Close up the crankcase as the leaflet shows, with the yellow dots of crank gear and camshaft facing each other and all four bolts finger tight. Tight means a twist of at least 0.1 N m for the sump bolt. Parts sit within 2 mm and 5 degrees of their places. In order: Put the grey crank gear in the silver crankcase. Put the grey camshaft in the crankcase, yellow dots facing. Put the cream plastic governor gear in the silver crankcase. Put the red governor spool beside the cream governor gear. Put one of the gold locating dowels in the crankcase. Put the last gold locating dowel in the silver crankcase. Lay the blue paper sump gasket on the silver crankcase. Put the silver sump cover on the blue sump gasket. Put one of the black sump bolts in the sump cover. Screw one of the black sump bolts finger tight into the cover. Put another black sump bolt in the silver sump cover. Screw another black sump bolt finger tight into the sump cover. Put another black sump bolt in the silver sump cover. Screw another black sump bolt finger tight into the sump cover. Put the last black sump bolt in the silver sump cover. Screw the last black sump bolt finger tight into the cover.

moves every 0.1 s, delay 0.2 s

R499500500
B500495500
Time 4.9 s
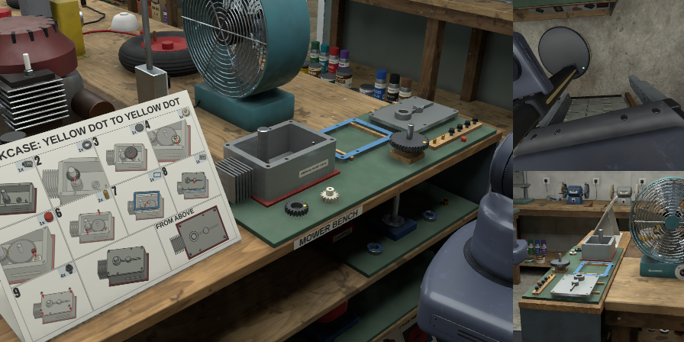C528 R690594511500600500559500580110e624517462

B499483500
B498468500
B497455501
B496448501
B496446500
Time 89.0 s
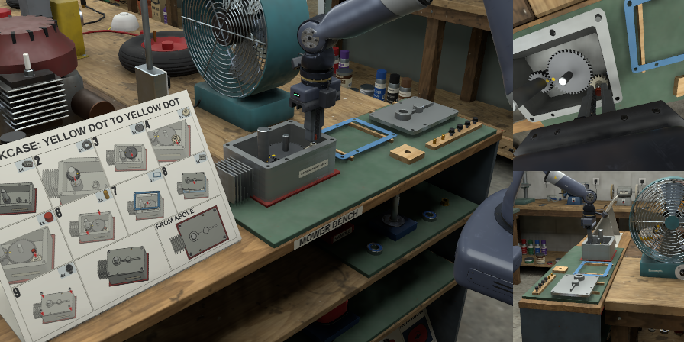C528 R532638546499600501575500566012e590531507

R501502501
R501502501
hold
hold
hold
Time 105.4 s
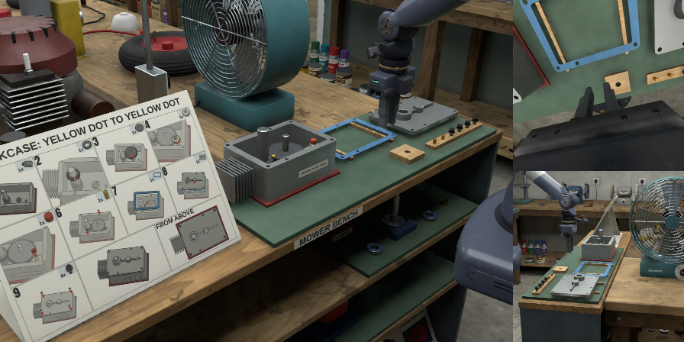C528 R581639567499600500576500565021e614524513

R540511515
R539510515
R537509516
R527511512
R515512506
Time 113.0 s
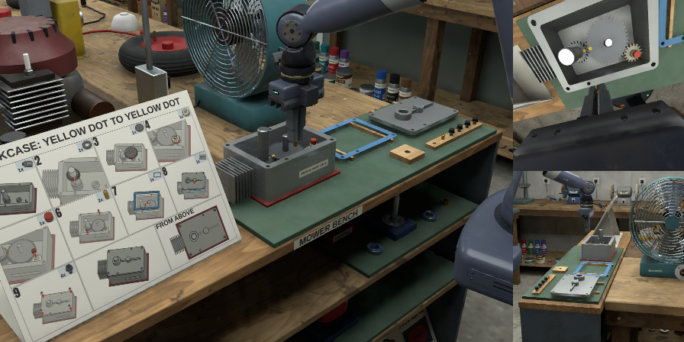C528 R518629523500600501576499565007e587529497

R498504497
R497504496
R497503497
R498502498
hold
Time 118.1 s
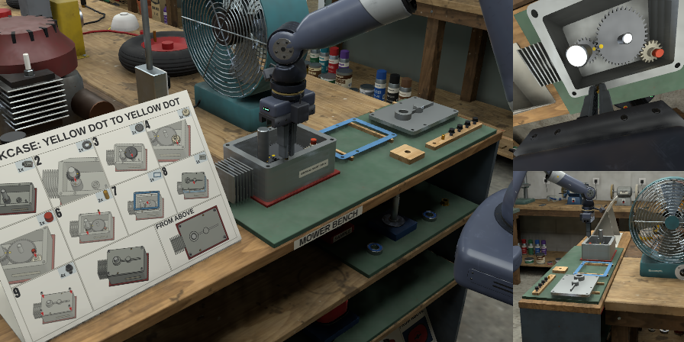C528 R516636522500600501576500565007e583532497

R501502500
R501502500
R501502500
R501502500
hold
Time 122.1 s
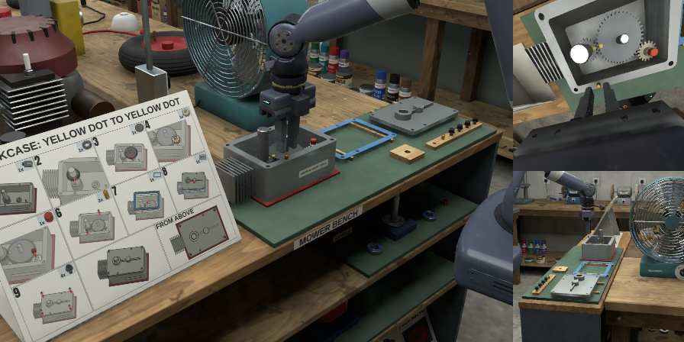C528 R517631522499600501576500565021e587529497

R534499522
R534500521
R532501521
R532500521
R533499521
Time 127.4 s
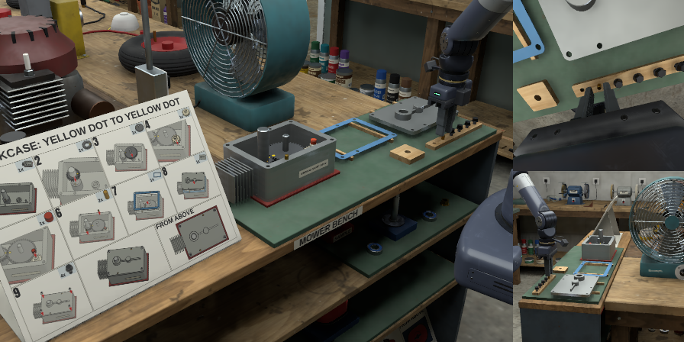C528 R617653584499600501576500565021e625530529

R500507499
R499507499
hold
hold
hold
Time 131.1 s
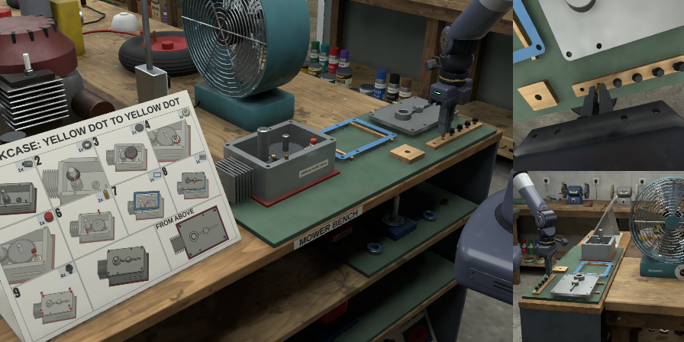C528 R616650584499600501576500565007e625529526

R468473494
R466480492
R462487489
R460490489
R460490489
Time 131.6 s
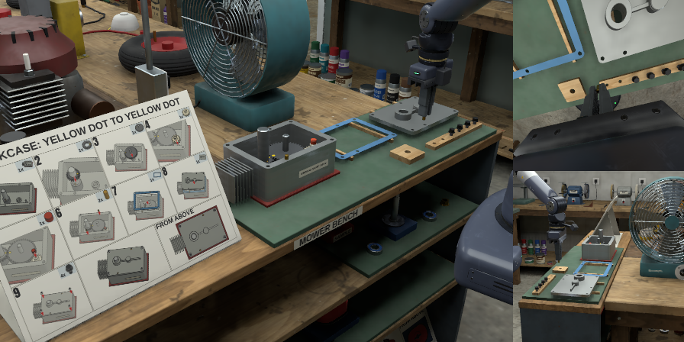C528 R599638580500600501576500565007e619525518

R461490489
R461491489
R461491488
R460491488
R460491488
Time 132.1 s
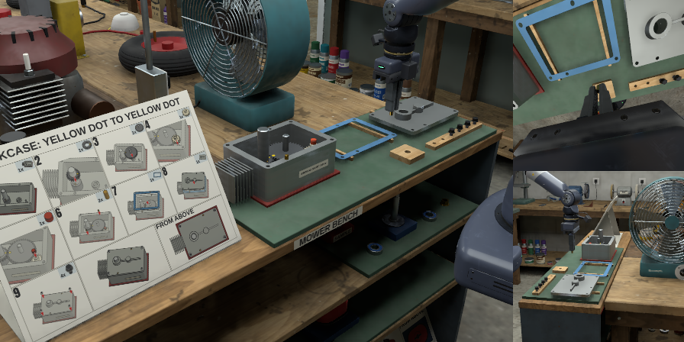C528 R577633575500600501576500565007e611525514

R461492489
R460494490
R459496489
R458498489
R458499489
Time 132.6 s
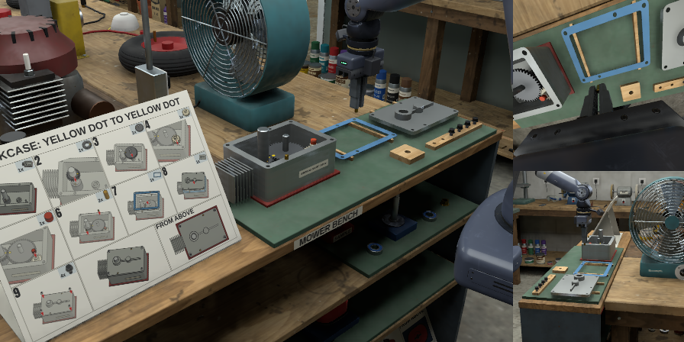C528 R554629569500600501576500565007e601528514

R459499490
R458499490
R459500491
R460500490
R459499490
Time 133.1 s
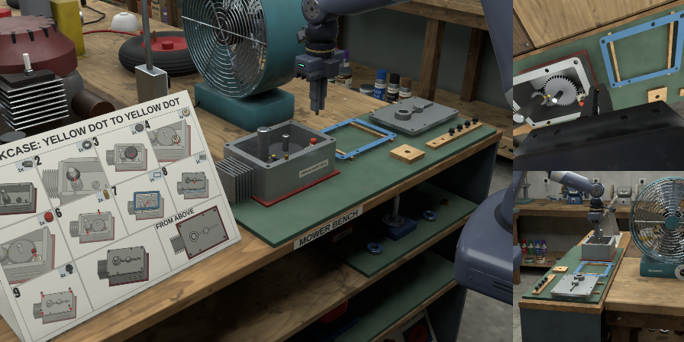C528 R531628563500600501576500565007e589535514

R462499491
R473502494
R486504497
R493505498
R494505498
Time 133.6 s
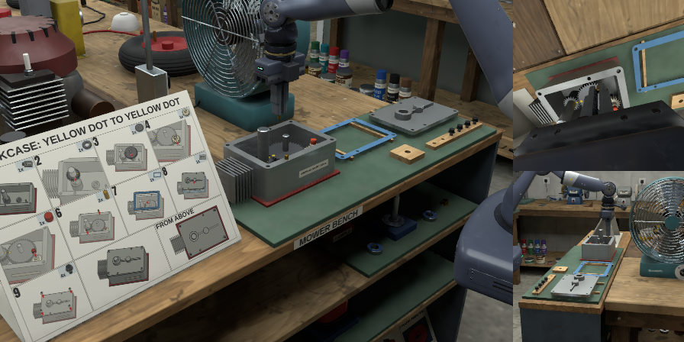C528 R512629559500600501576500565007e578542515

R493505499
R494505499
R497503499
hold
hold
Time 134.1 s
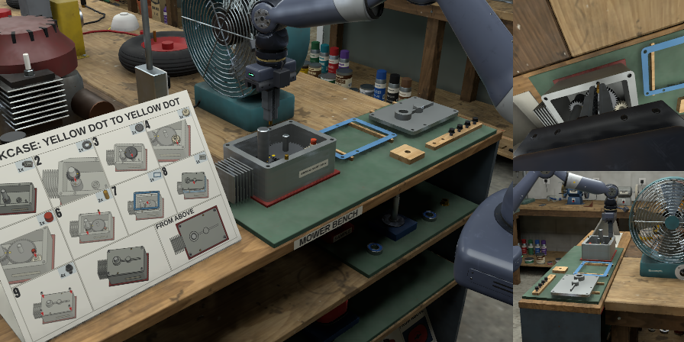C528 R508632559500600501576500565007e575545516

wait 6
R502498500
hold
hold
hold
R501501500
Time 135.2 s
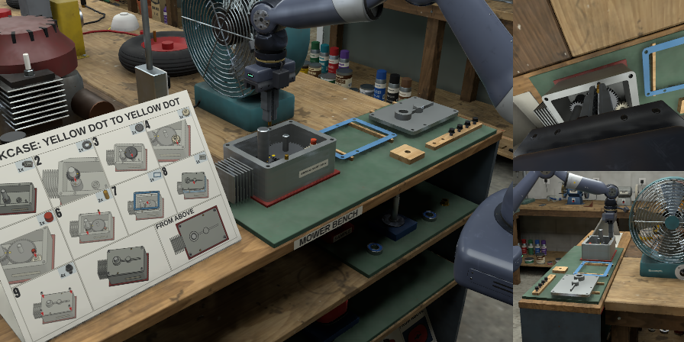C528 R508632559499600501576500565007e576545516

R502502500
R502502500
R502501500
hold
hold
hold
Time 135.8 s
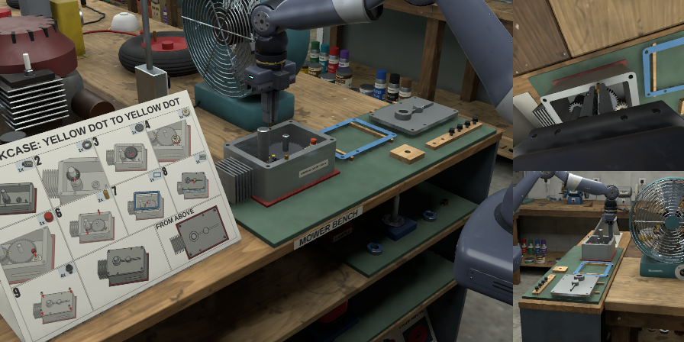C528 R509633559500600501576500565007e576545516

hold
hold
hold
hold
R501501500
R500502500
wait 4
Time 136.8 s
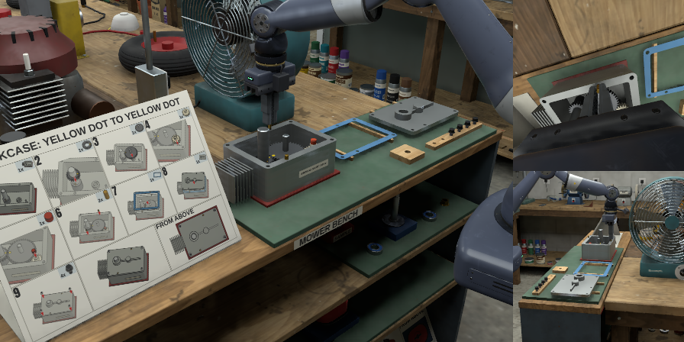C528 R508634559499600501576500565007e575546516

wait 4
R502500500
hold
R501501500
R501501500
R501502499
R502502499
hold
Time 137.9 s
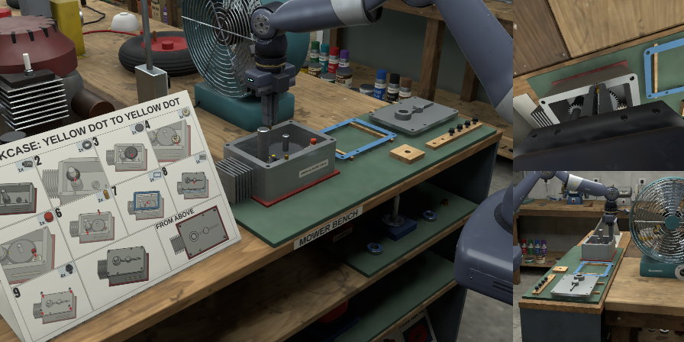C528 R508635559499600501576500565007e575546516

R502501500
R502501500
R502502499
R501502499
R501502499
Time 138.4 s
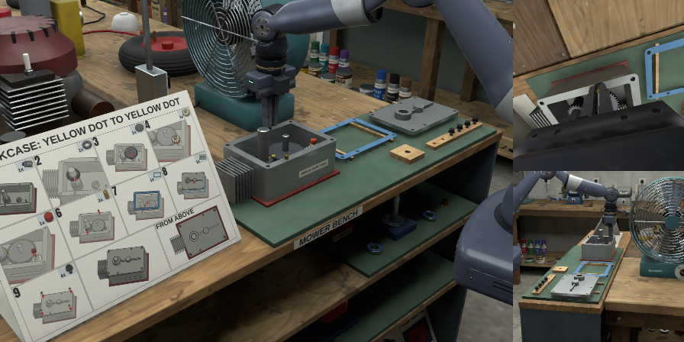C528 R508636559499600501576500565007e575546516

R502502500
R502501500
R502501500
R501502500
R501502500
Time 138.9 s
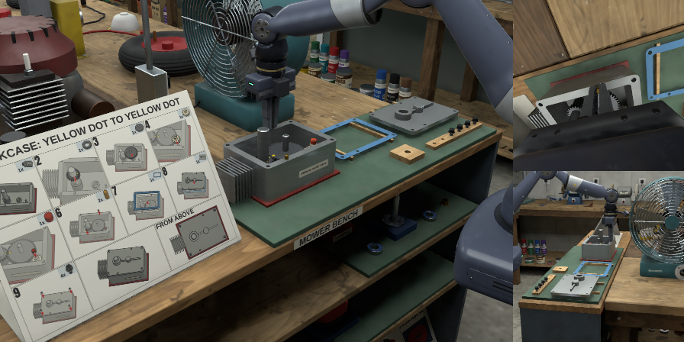C528 R508637559499600501576500565007e575546516

R501502500
R501502500
R501503500
R501499500
hold
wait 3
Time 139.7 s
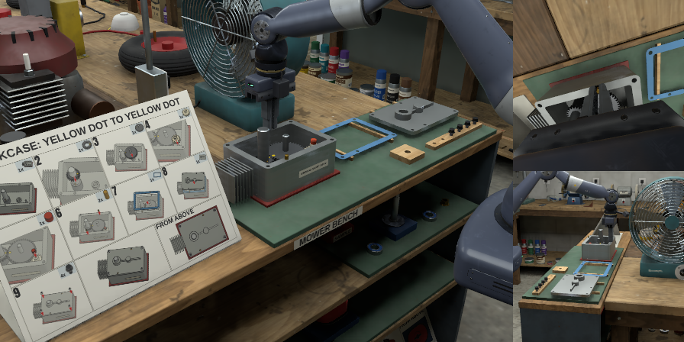C528 R508638559499600501576500565007e575547517

hold
R501500500
R501501499
R501502499
R501503499
R501505499
hold
R501506499
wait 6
R501503500
R501500500499500499514
hold
hold
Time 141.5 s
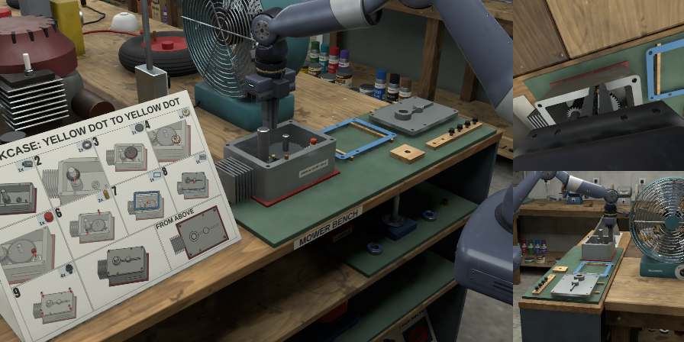C528 R508638559499600501576500565007e574547517

hold
hold
hold
hold
hold
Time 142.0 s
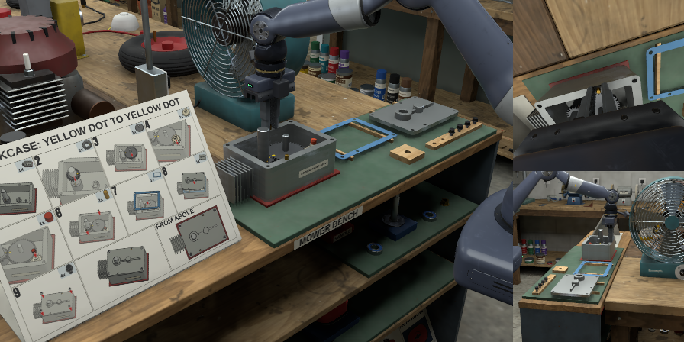C528 R508638559500600500576500565021e574547517

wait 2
R501490499
R501482499
R502480499
R503484500500501500515
R511490503500507500500
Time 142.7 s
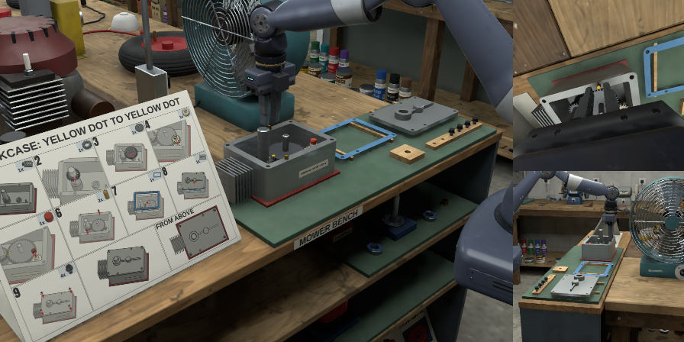C528 R508632559500600500576500565021e576545516

R520496506500514501500
R524500507500518501500
R524501507500518500500
R524502507500518500500
R525501507500518500500
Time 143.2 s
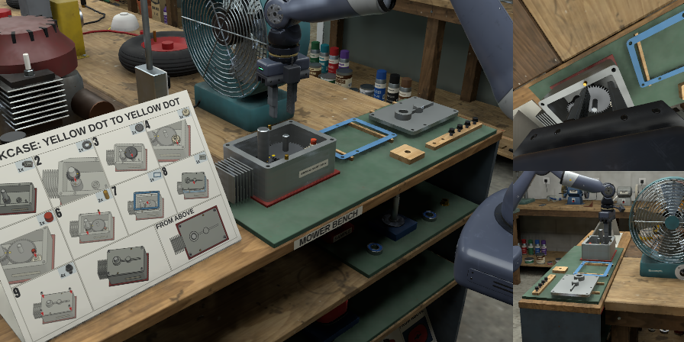C528 R518630562499600500589500545036e582540516

R525501507500518500500
R524500508500518500500
R524500508500518500500
R524500508500518500500
R524500508500517500500
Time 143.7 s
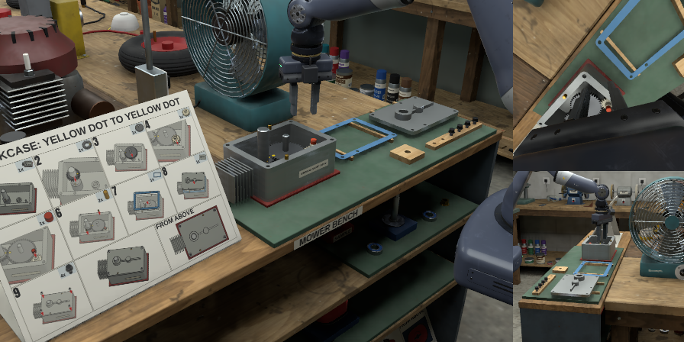C528 R530631566499600501599501512036e589535516

R524500508500517500500
R523500508500518500500
R523501508500518500500
R524501507500518500500
R525502507500517500500
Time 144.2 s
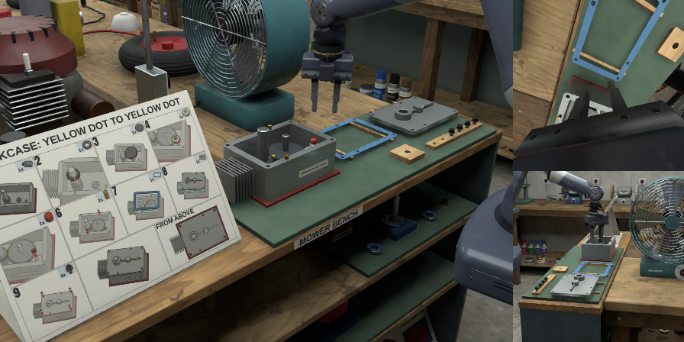C528 R543632570499600501598501478036e595532517

R525506505500516500500
R524511503500515500500
R523513503500515500500
R524513504500515500500
R524513504500514500500
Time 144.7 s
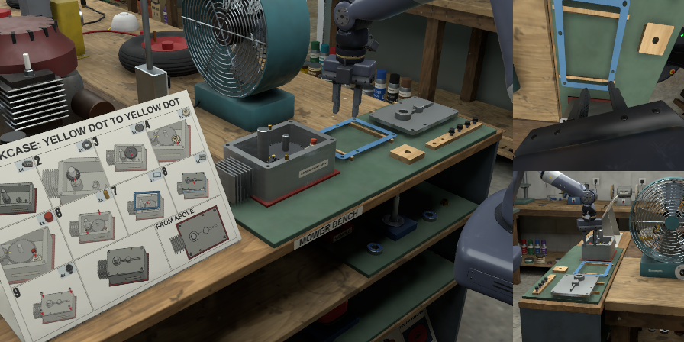C528 R556636573499600500587501450036e601530518

R524513504500514499500
R523513504500514499500
R522513503500514500500
R515513501501509500500
R508513500501505500500
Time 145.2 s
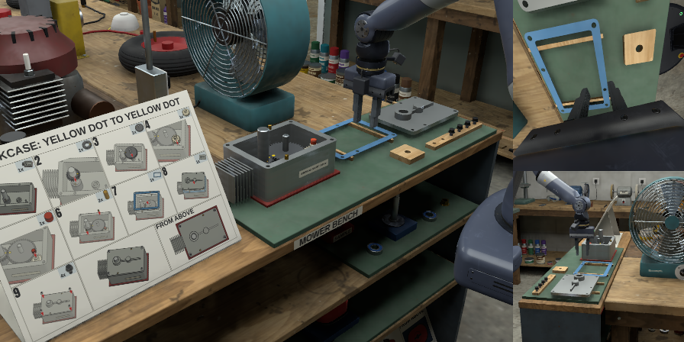C528 R568644575500600500570500429036e604531521

R503513501500503500500
R503513501500502500500
R503512501500502500500
R503511500500502500500
R502507500
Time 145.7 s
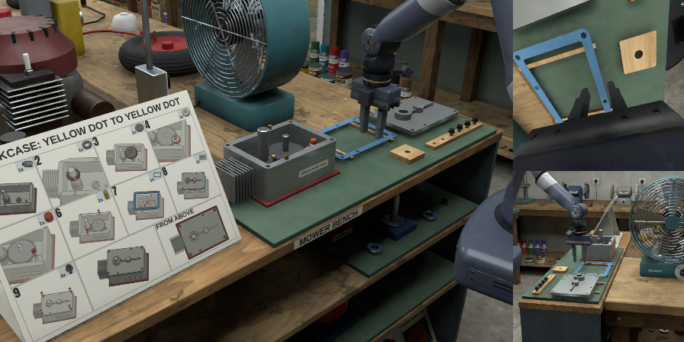C528 R571651576500600501565501424036e603533524

R501502500
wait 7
R500500499
hold
R500500500
hold
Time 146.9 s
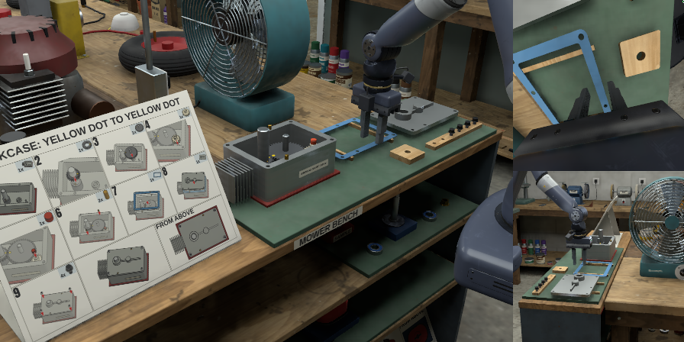C528 R571653575500600501564501424036e603534525

hold
R500502499500500500495
R500505499
R501507500
R501507500
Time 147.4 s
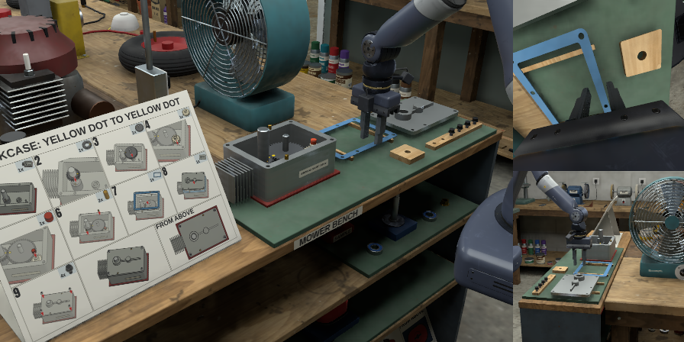C528 R571654576500600501564501424031e602534526

R501507500
R501506499
hold
R500501500
R500500500
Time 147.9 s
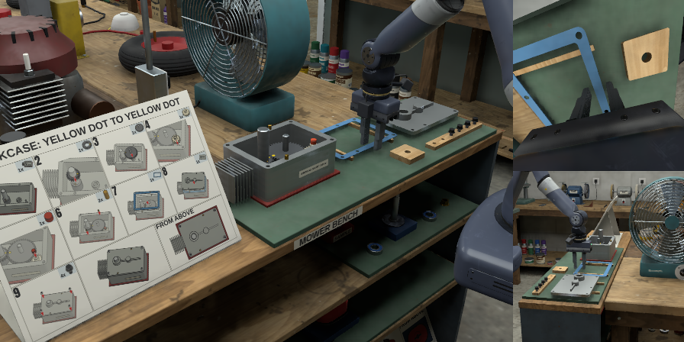C528 R571657576500600501564501424031e601536528

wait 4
R501499499
R502498499500500500469
hold
hold
hold
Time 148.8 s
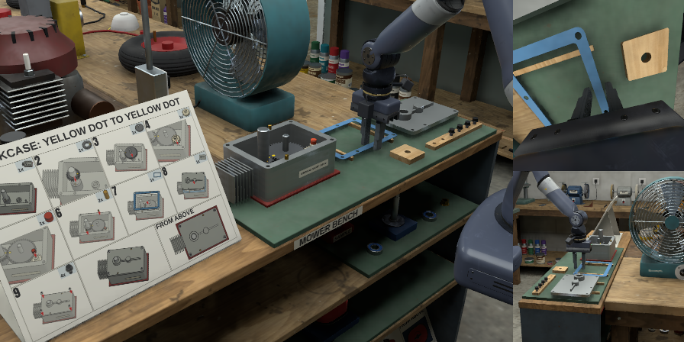C528 R571657575500600501564501424018e602536528

R500500499
hold
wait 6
R501497500
R501495500
R500493500
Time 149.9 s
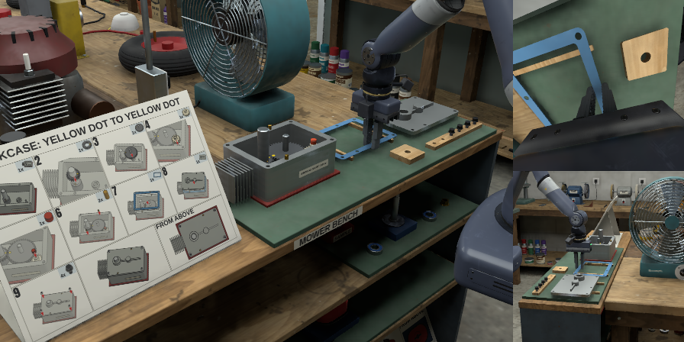C528 R571657575500600501565500424015e602536527

R500492500
R500488500
R501483500
R501480499
R501480499
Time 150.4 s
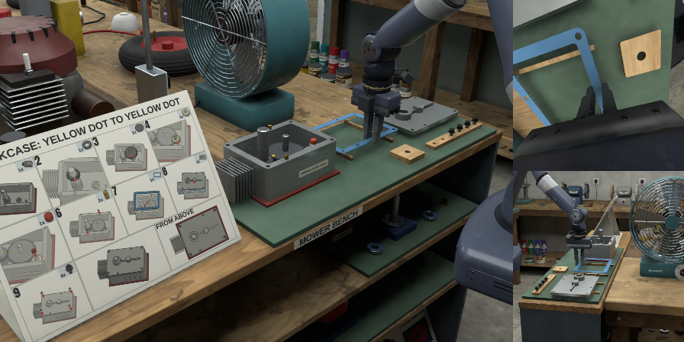C528 R571651575500600501565500424015e603533525

R501481499
R501482499
R501488500
hold
R500500500
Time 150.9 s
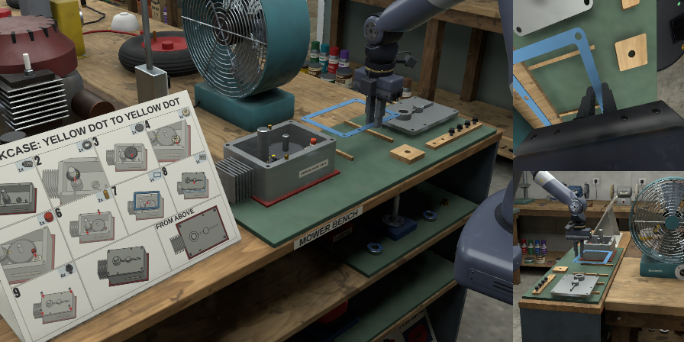C528 R571642575500600501564501424015e606529520

hold
hold
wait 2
R497482497
R494464495
R492456493500499501500
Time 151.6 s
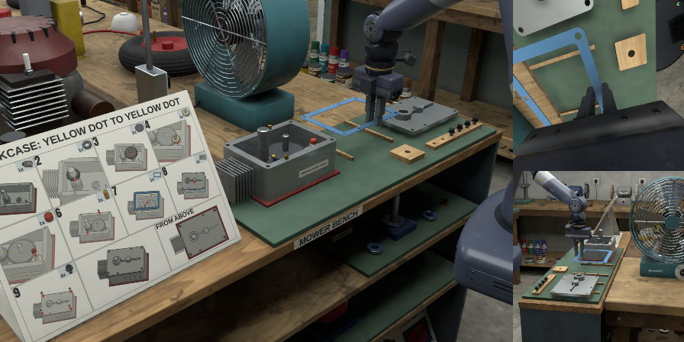C528 R571642575500600500564500424015e607529519

R491461491
R484474483
R476490474
R472498470
R471499469500500500500
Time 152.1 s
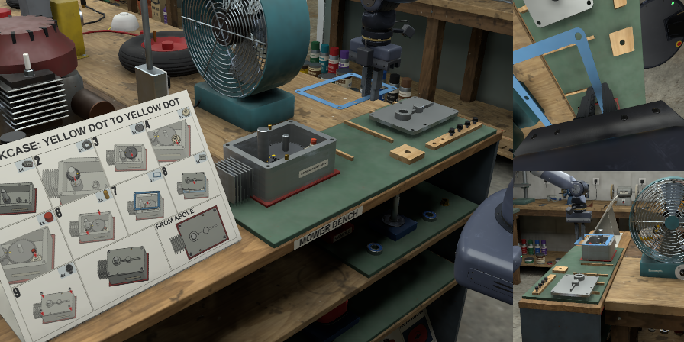C528 R564623569499600501565501424015e609524509

R471499469
R472499469
R472499469
R473498469
R473499469
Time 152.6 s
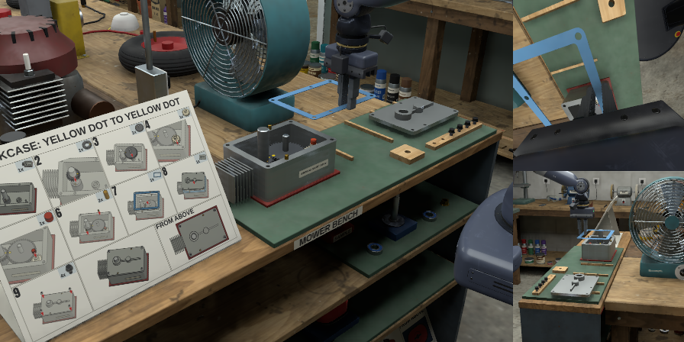C528 R548623552500600501565501424015e603523503

R472499469
R472500470
R473500471
R481503480
R489506489
